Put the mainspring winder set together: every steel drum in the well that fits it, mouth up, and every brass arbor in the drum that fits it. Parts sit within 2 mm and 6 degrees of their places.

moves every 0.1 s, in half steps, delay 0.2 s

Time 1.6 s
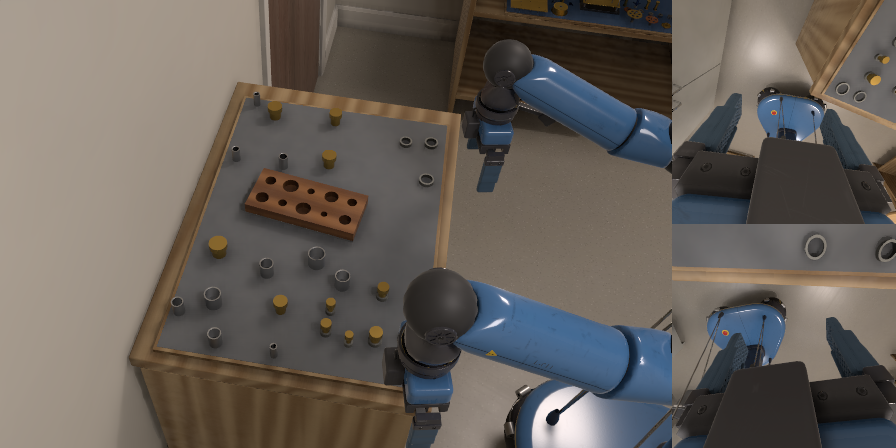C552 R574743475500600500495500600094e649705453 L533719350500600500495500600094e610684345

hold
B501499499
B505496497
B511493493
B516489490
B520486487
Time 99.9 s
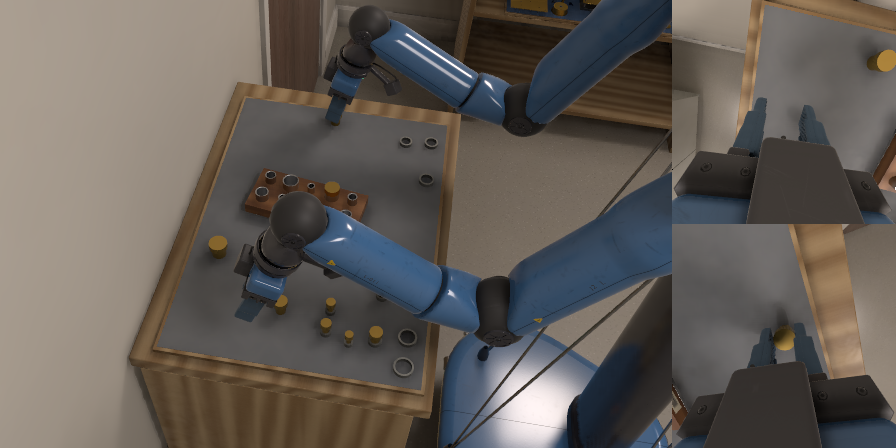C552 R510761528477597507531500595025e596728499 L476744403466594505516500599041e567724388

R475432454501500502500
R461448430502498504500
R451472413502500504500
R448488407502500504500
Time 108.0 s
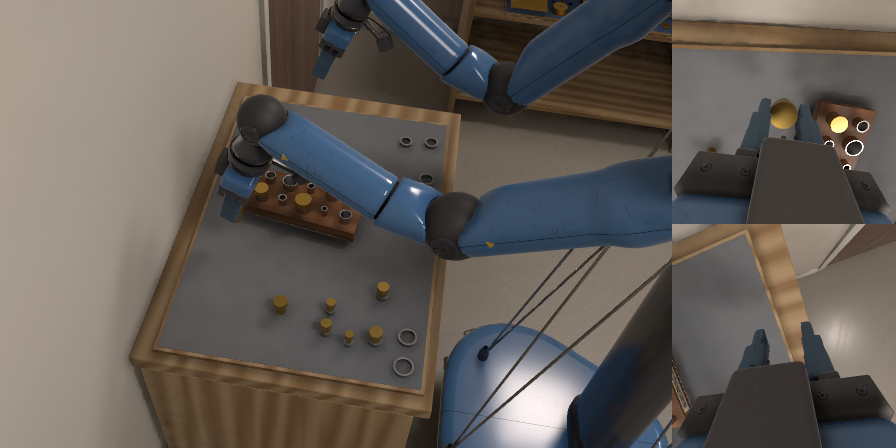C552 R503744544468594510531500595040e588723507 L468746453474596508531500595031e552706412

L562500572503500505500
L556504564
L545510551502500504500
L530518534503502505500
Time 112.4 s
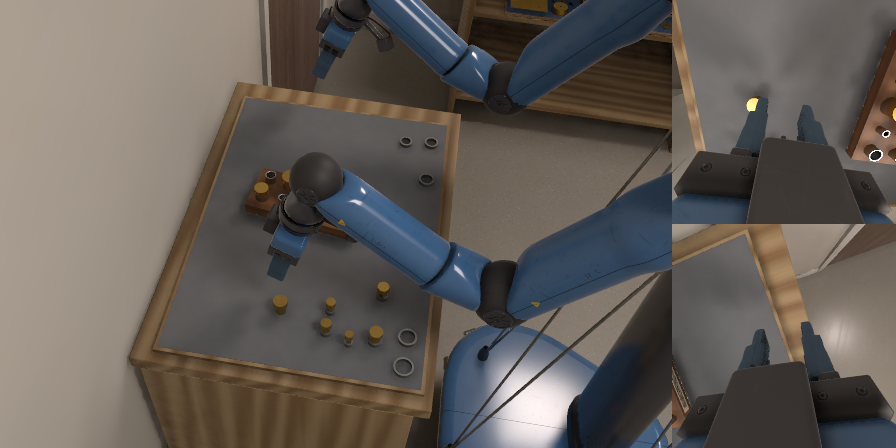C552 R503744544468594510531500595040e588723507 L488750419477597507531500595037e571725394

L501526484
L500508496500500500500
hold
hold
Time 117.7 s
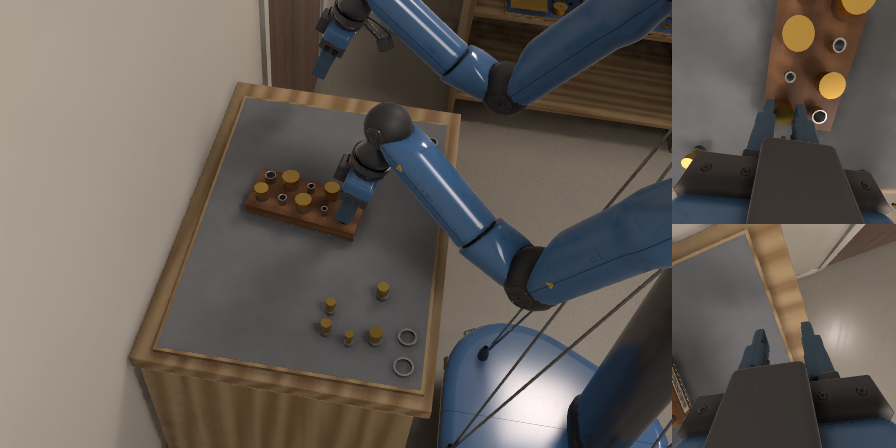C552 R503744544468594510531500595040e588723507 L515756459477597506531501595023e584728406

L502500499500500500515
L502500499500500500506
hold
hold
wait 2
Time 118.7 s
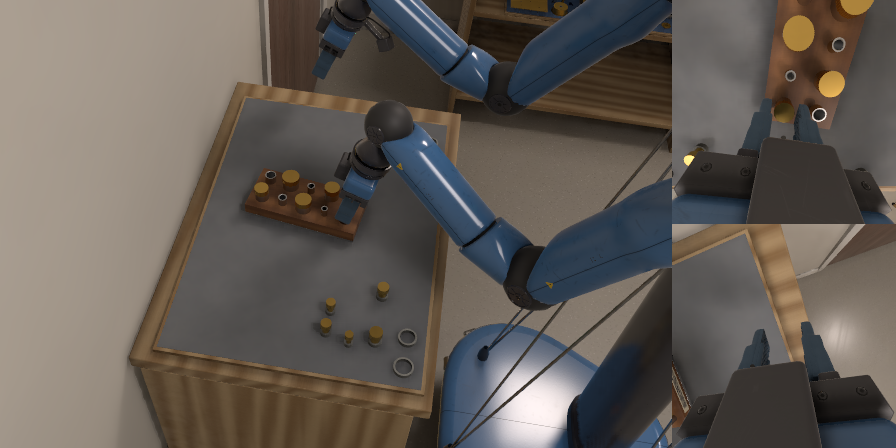C552 R503744544468594510531500595040e588723507 L515754458477597506531501595029e584728406

L520486405501500502506
L523496397501500502500
L521500398501500502500
L521500398501500502500
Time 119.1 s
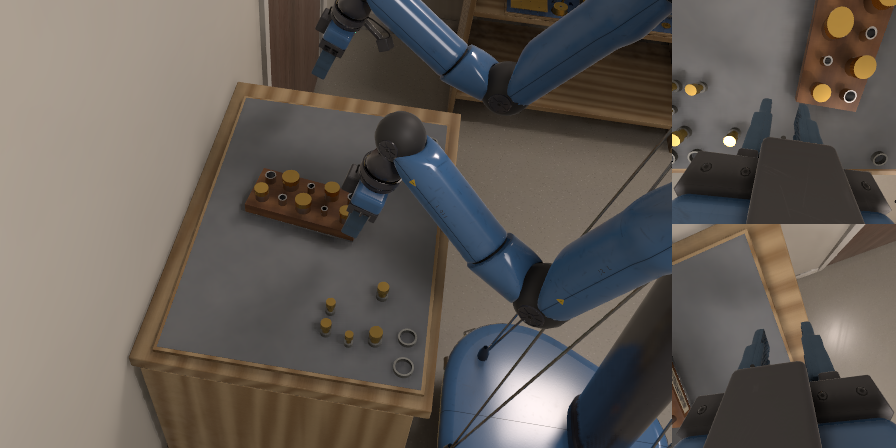C552 R503744544468594510531501595040e588723507 L518748443476597507531500595029e588730400

L521500398500500504500
L521502398
L520506401499500503500
L519512408501500502500
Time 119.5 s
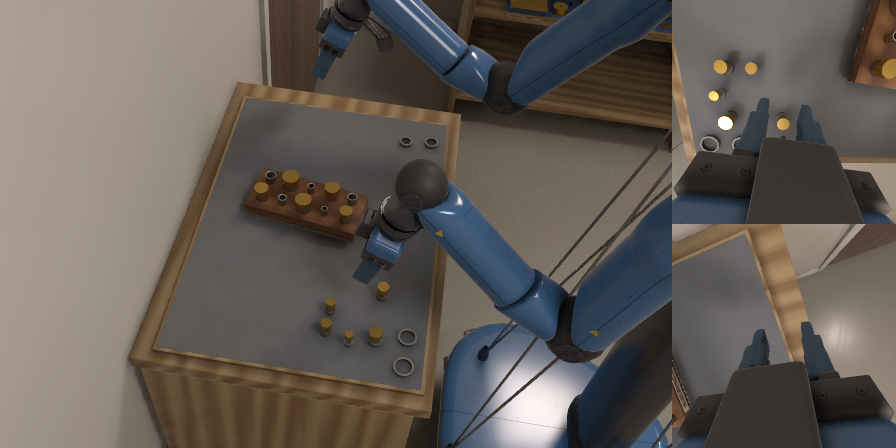C552 R503744544468594510531500595040e588723507 L523748420473596509531500595035e598734388

L515524426501498502500
L510536453499498503500
L505532478499500503500
L501516493
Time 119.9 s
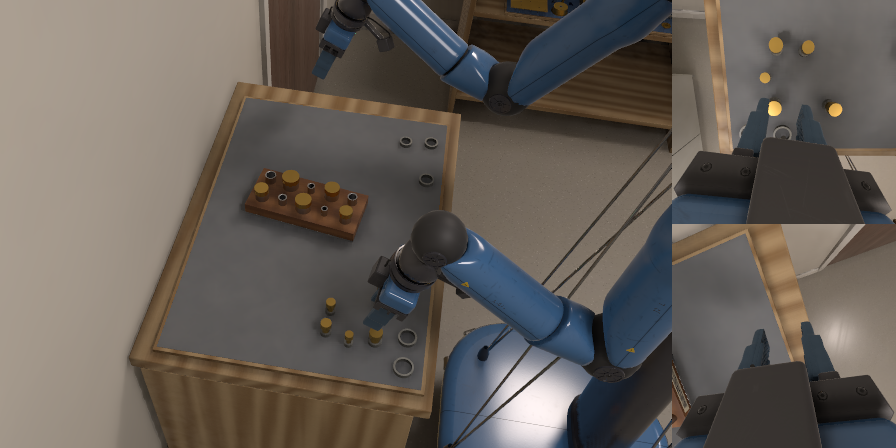C552 R503744544468594510531500595040e588723507 L526752402472595510531500595035e609736382

hold
hold
L500512500
L502526499
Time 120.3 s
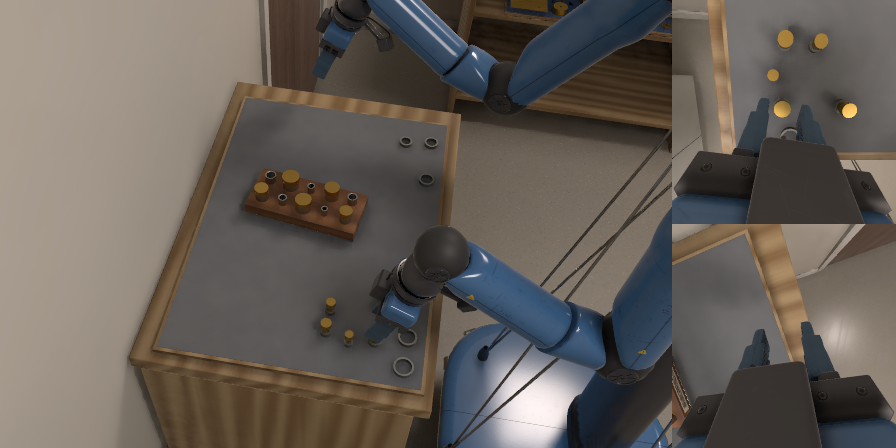C552 R503744544468594510531500595040e588723507 L526755401471595509531500595035e613736381

L502528499
L502524499
L500514500
hold
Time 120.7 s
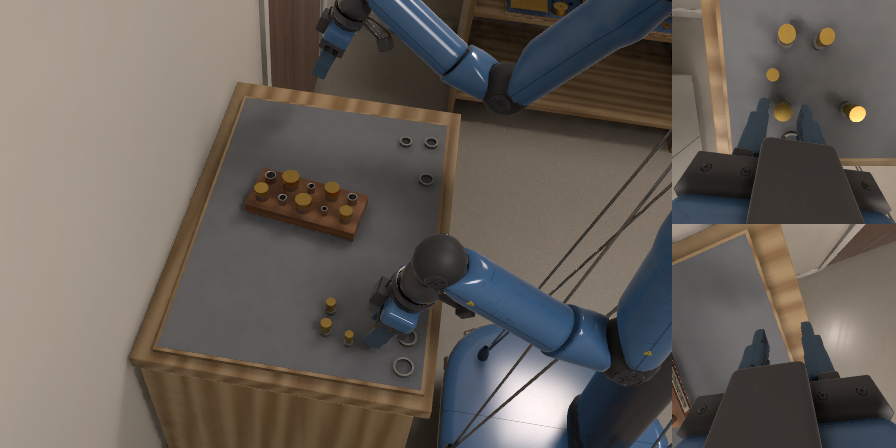C552 R503744544468594510531500595040e588723507 L527760400471595509531500595035e616736380

hold
L500498500500500500479
hold
hold
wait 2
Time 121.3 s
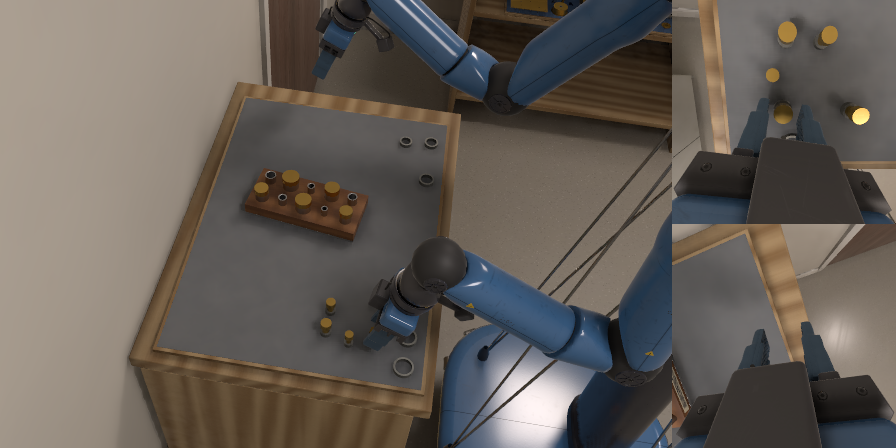C552 R503744544468594510531500595040e588723507 L526761400471595509531500595035e616736380

hold
L500496500
L500478500
L498456505500500500490
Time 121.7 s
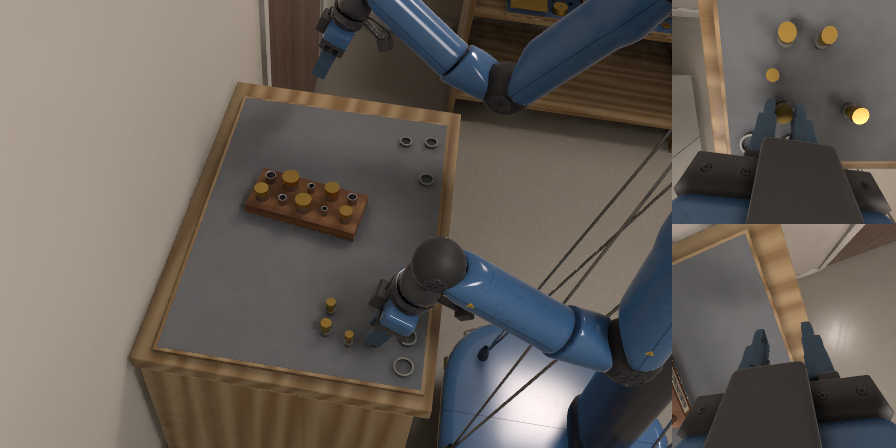C552 R503744544468594510531500595040e588723507 L527761400471595509531500595021e616736380

L489438519501500502500
L478434537
L465448560501500502500
L456468577501500502500
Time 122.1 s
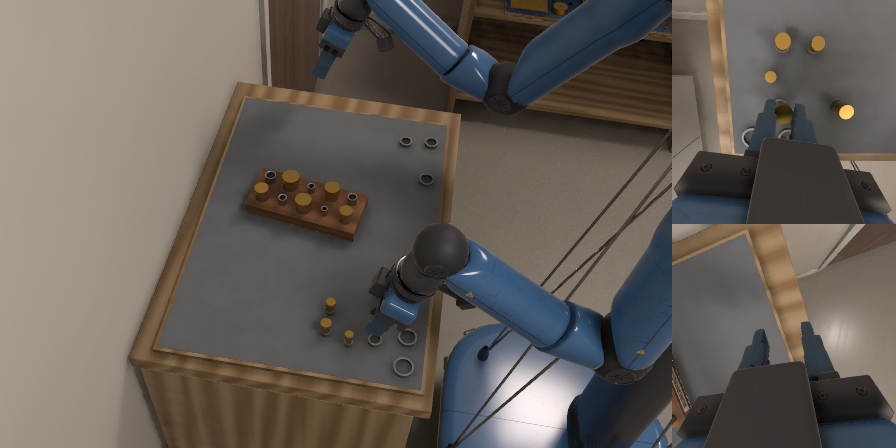C552 R503744544468594510531500595040e588723507 L525751403470595510531500595021e608736382

L451484586502500504500
L449494587
L451498586503502505500
L451498586
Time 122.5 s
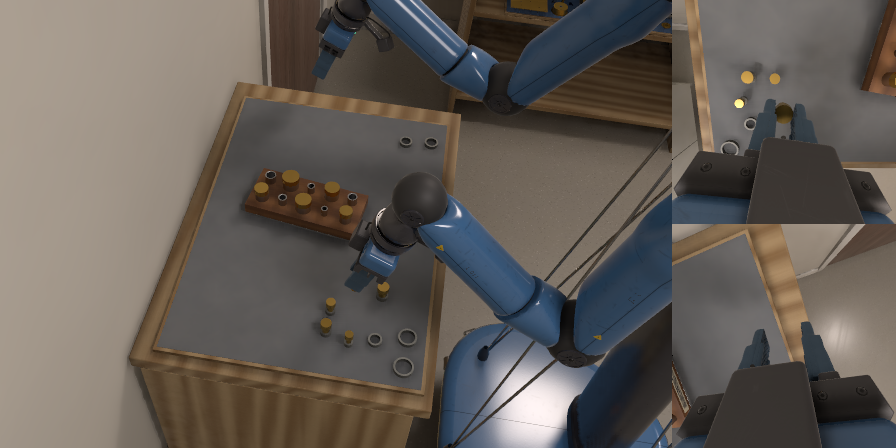C552 R503744544468594510531500595040e588723507 L516745418469594510530500595021e597734387

L449500587503500505500
L449500587
L449498587502500504500
L449498587503500505500
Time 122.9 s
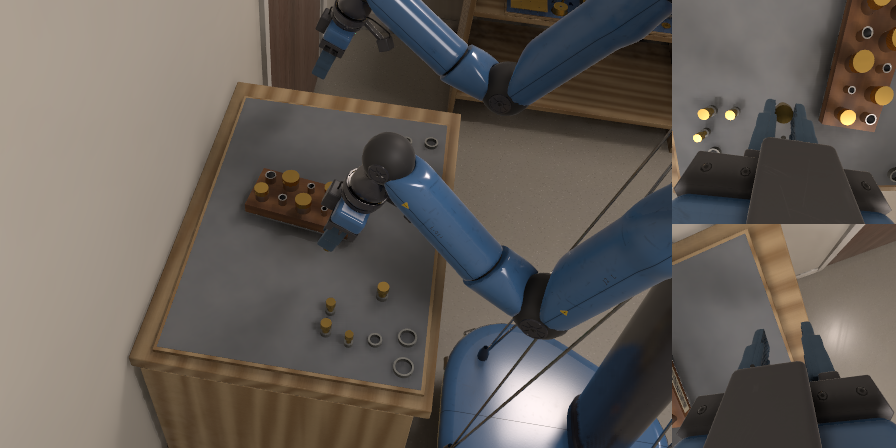C552 R503744544468594510531500595040e588723507 L504745440466593511531500595021e583729399

L450500585503500505500
L451500586503500505500
L449498587
L450500585502502504500
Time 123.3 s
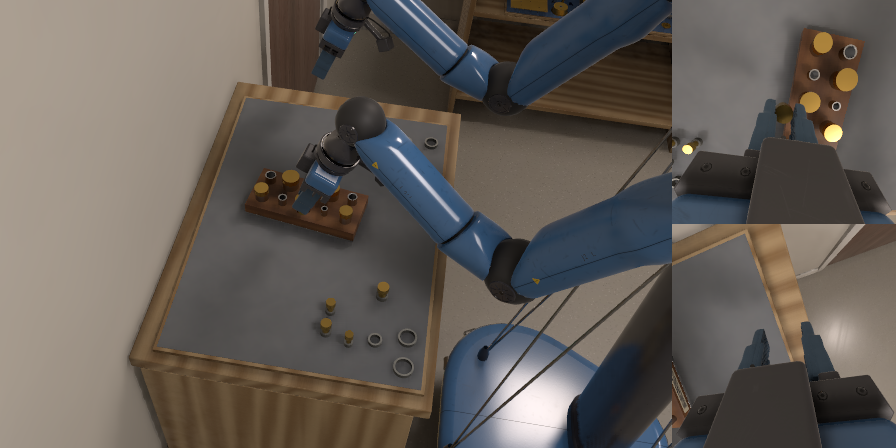C552 R503744544468594510531500595040e588723507 L493745459463592511530500595021e573721411

L456504573503502505500
L465510560503500505500
L477518540502500504500
L486522522502500504500
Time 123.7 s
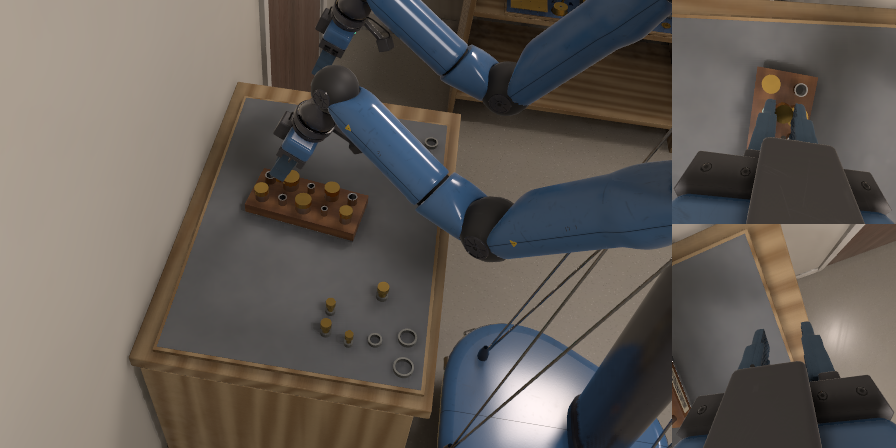C552 R503744544468594510531500595040e588723507 L483746477461591512531500595021e565711421

L493516508
hold
hold
hold
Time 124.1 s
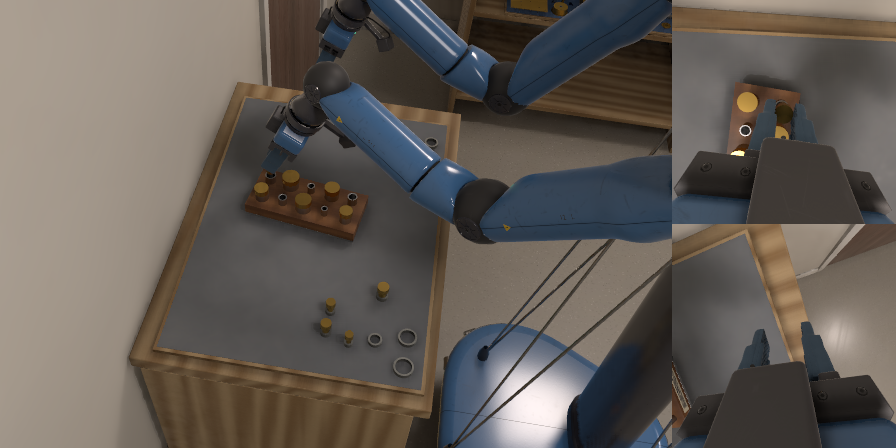C552 R503744544468594510531500595040e588723507 L480749482459590513531500595021e564710423

hold
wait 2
L500506500499500498500
L500510500498500496500
L502508499
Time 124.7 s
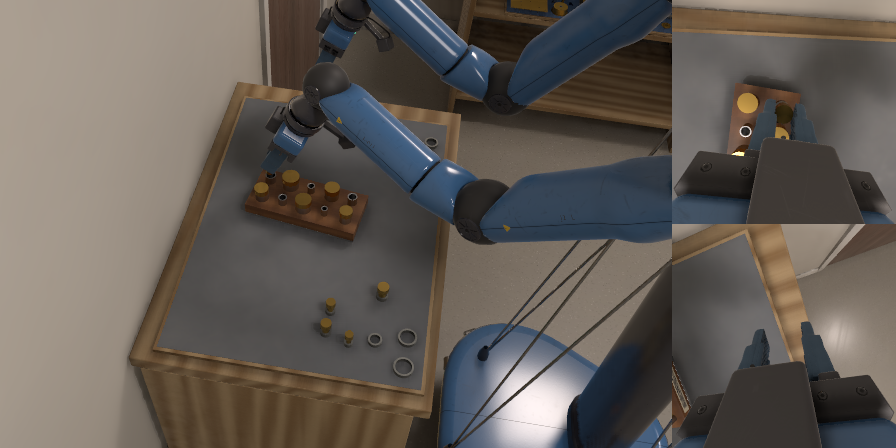C552 R503744544468594510531500595040e588723507 L480749482459590513531500595021e564710423

L504504498501500497500
L500502500499500494500
L496502500497500490500
L496506502497500490500
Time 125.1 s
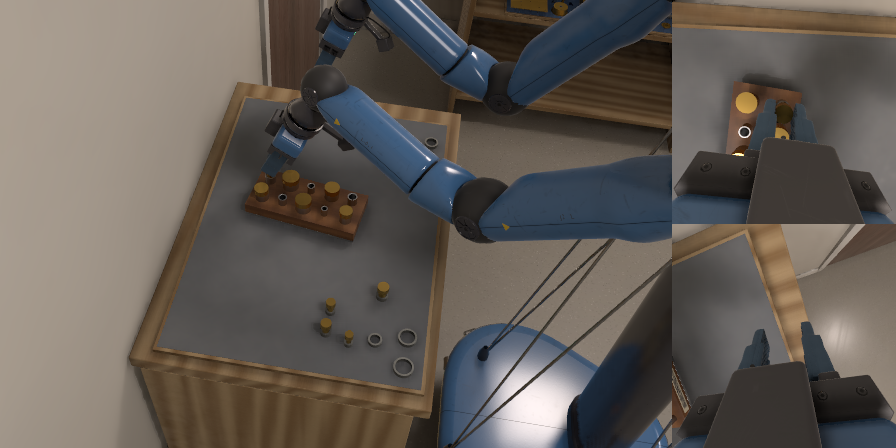C552 R503744544468594510531500595040e588723507 L481751482462592513531500595021e563709423

L498512501497500490500
L500518500497500488500
L500520500497500490500
L500512500497500495500
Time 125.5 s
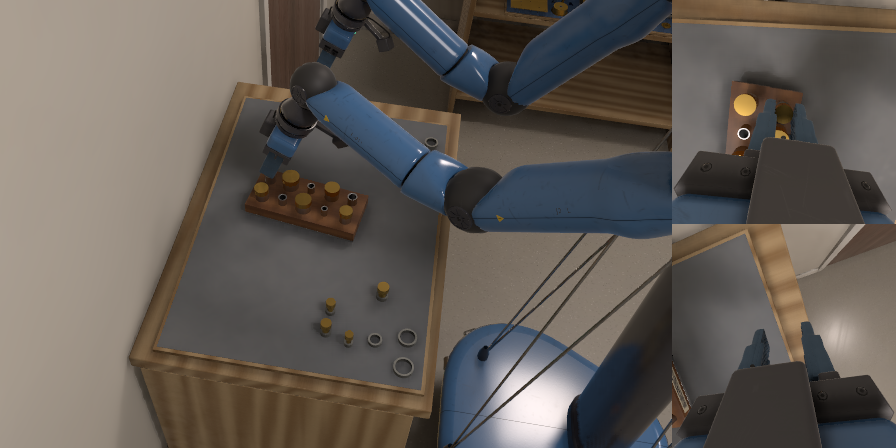C552 R503744544468594510531500595040e588723507 L480754482469595510531500595021e559704425

L500502500
hold
hold
L502502499500500500515
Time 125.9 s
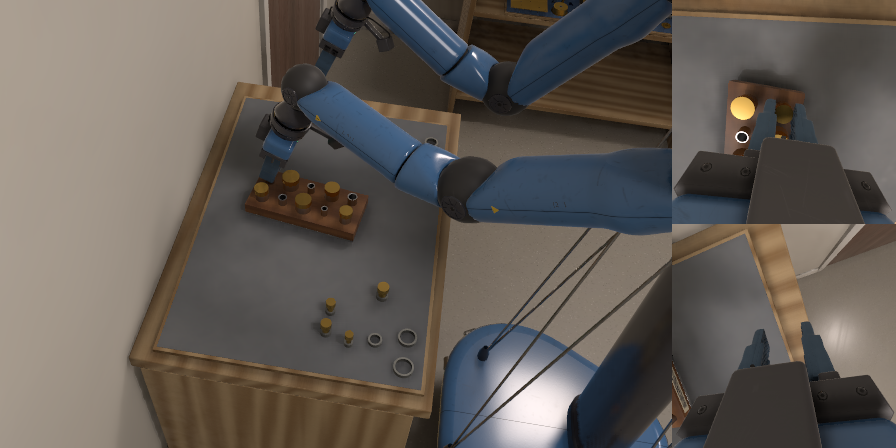C552 R503744544468594510531500595040e588723507 L480756482473596509531500595021e558702426

L502502499500500500506
hold
hold
L501486497
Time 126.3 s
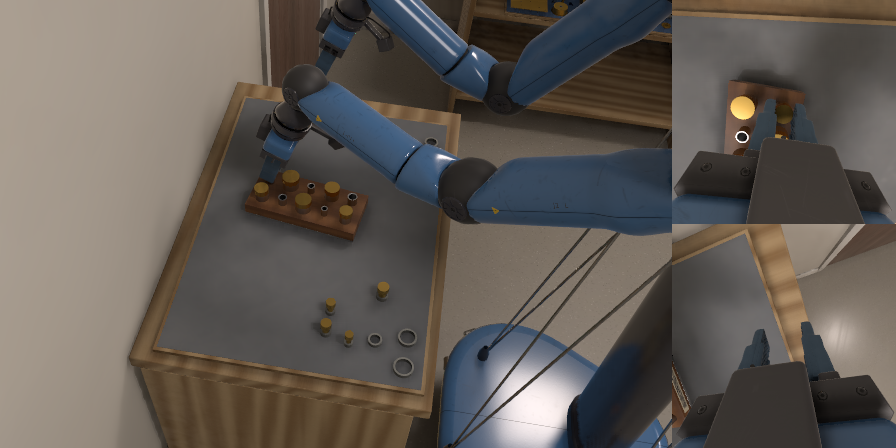C552 R503744544468594510531500595040e588723507 L480756482472596509531500595029e558702426

L505462496
L518456478
L542468450
L560486431500500500506
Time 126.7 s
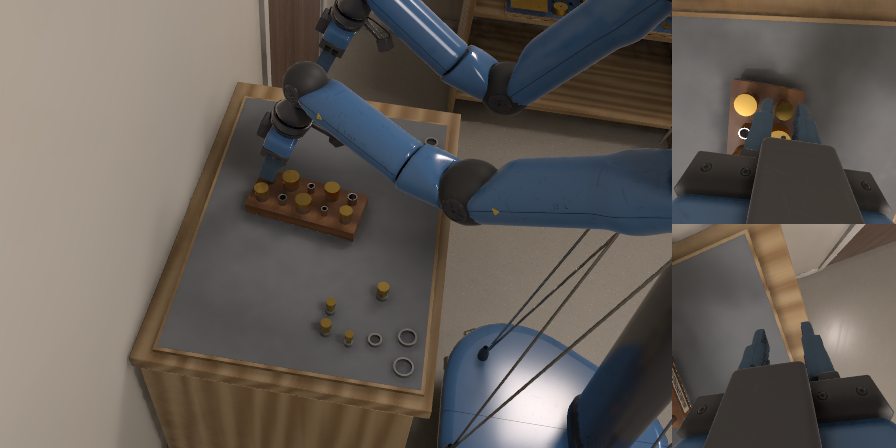C552 R503744544468594510531500595040e588723507 L481751481472596509531500595027e559705424

L566496425
L565500424
L565500424
L565502424
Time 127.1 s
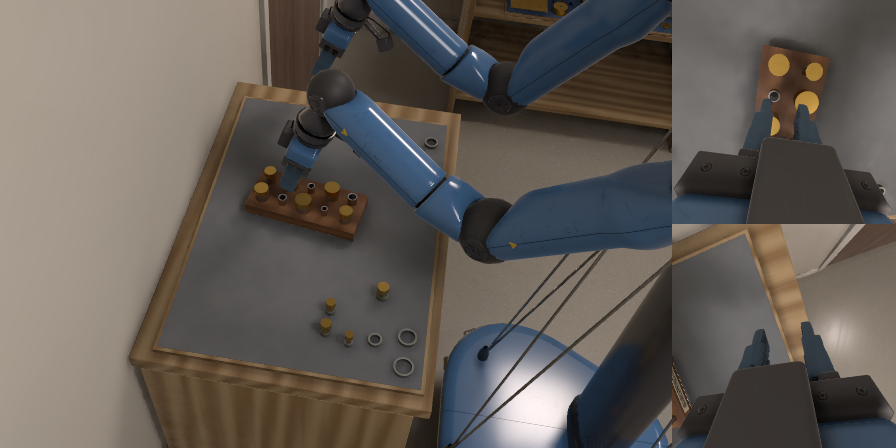C552 R503744544468594510531500595040e588723507 L493748466472595510531500595033e571719413

L565502424
L567500423500500500500
L567500423
L567502423498500501500
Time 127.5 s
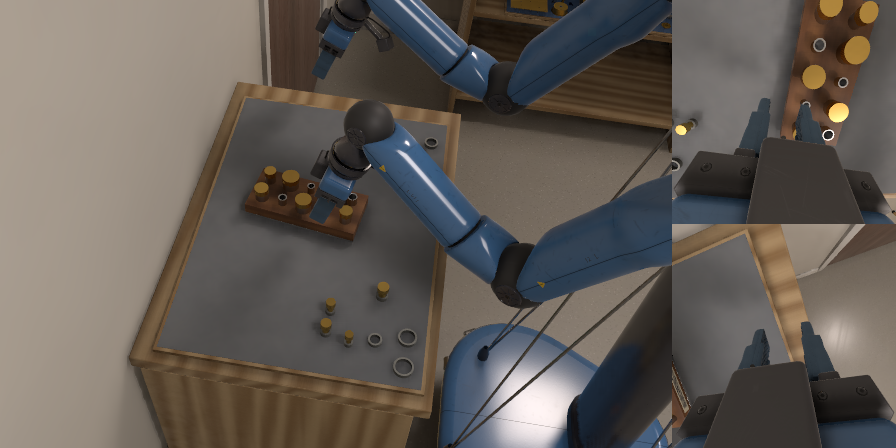C552 R503744544468594510531501595040e588723507 L506748452472595510531500595033e581727404

L565502424
L563506429
L559514433
L547526446
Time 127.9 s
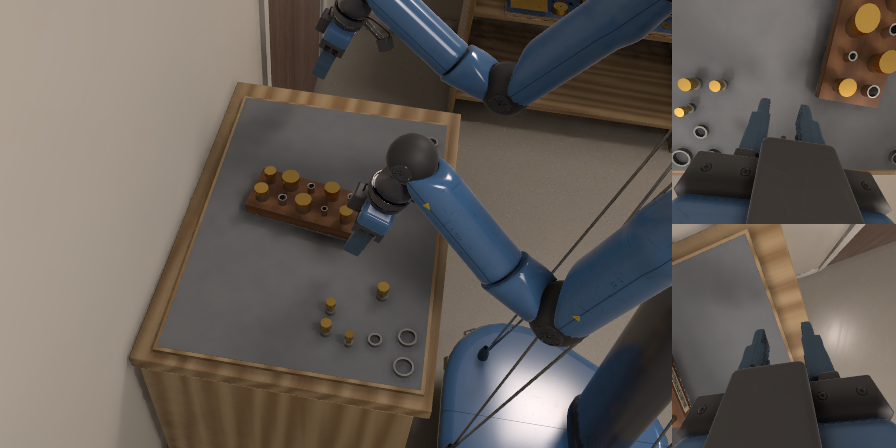C552 R503744544468594510531500595040e588723507 L522748433471595510531500595033e599734390

L528536466500500500500
L513530485
L504514494
L502504499
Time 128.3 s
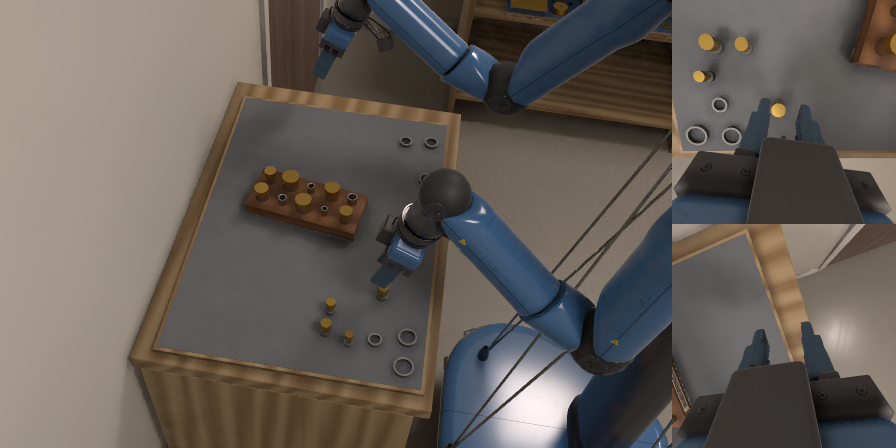C552 R503744544468594510531500595040e588723507 L530754423471595510531500595033e609736383

hold
hold
L502512499
L502526499
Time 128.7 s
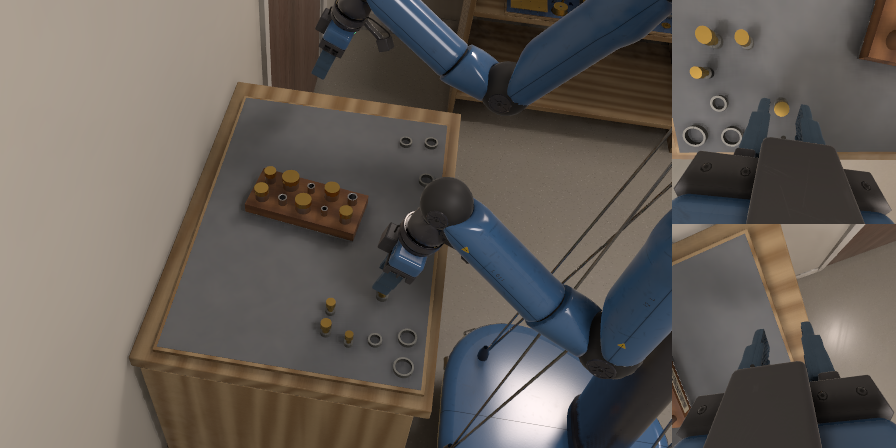C552 R503744544468594510531500595040e588723507 L530755423471595510531500595033e610736382

L502530499
L502524499
L502514499
hold
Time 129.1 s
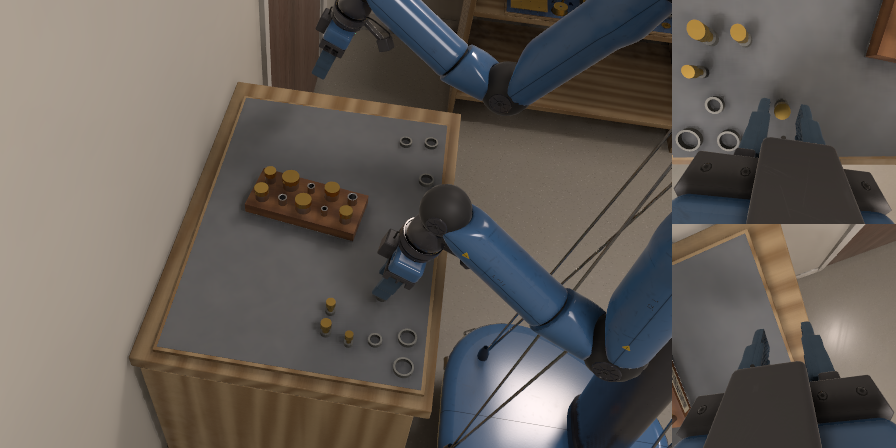C552 R503744544468594510531500595040e588723507 L531760423471595510531500595033e612736381

hold
L500498500500500500479
hold
hold
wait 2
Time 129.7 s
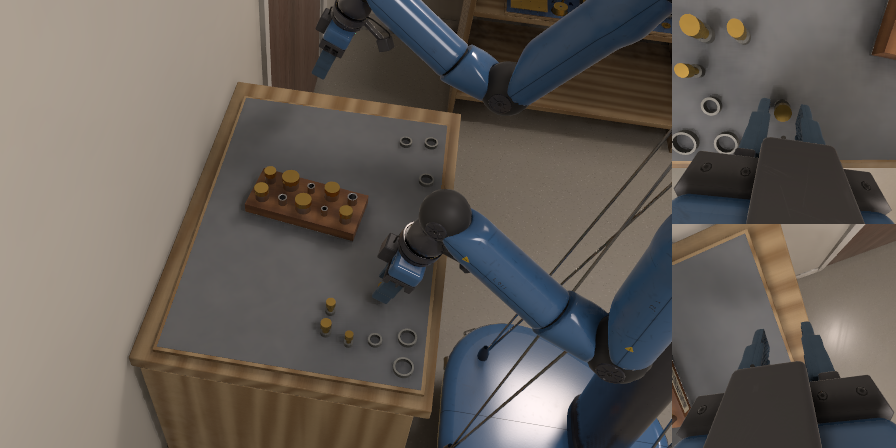C552 R503744544468594510531500595040e588723507 L531761422471595510531500595029e613736381

hold
L500496500
L500478500
L498456505501500502490
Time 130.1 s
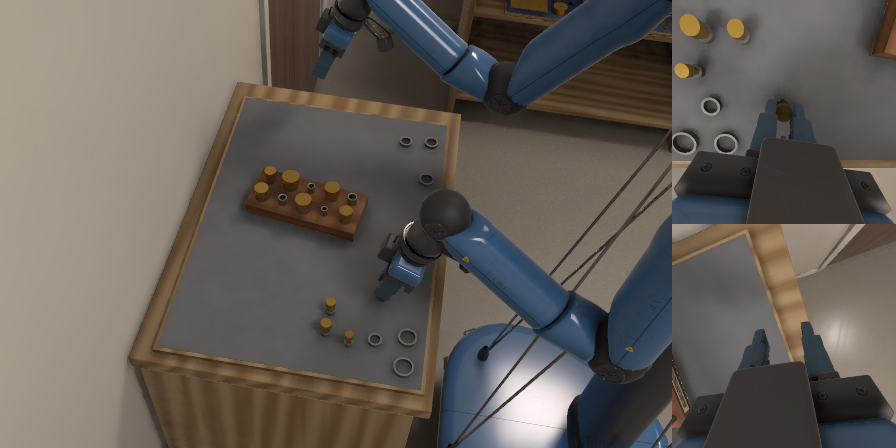C552 R503744544468594510531500595040e588723507 L531761422471595510531500595019e613736381

L494440521
L489434541500500504500
L482448567500500504500
L477468585502500504500
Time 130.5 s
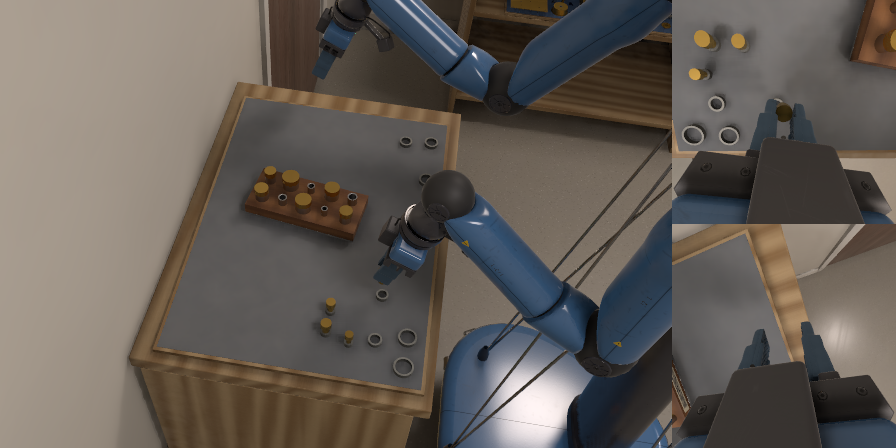C552 R503744544468594510531500595040e588723507 L529749427469594510531500595019e606735385

L475484595503500505500
L474494597504500507500
L473498596504500507500
L475500595504500507500
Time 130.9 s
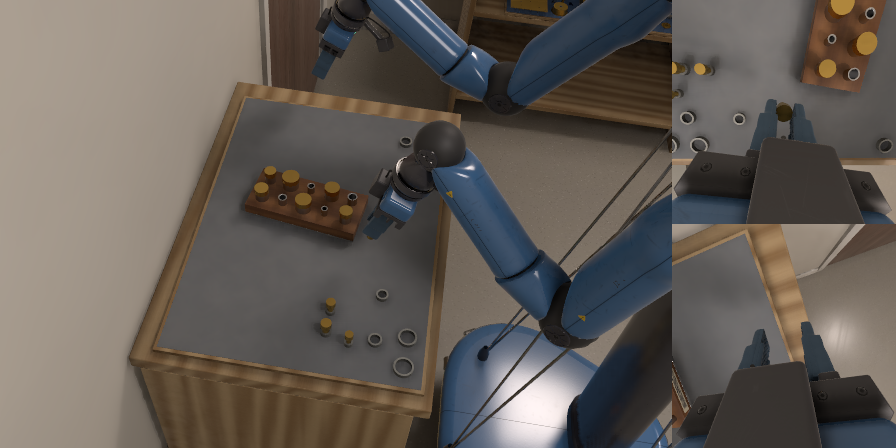C552 R503744544468594510531500595040e588723507 L525745445466593510531501595019e597734393

L479504584504500507500
L482510569503502505500
L487518546503502505500
L493522526503500505500
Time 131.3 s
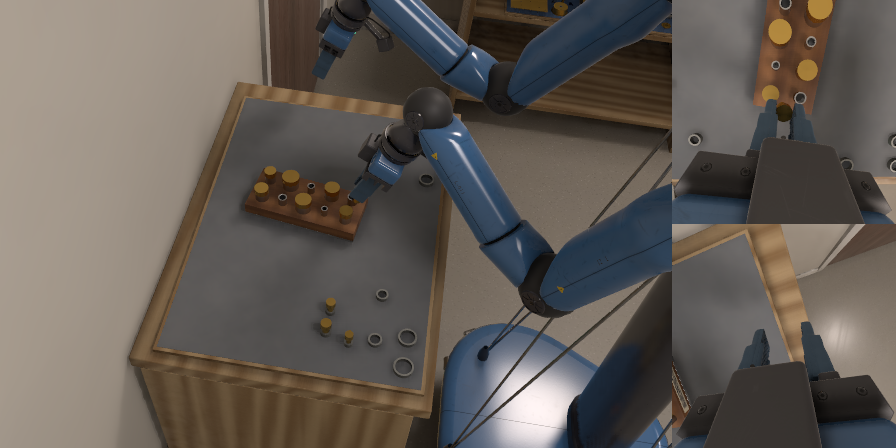C552 R503744544468594510531500595040e588723507 L519746466461591512531501595019e590729406

L498516510
L501506502
hold
hold
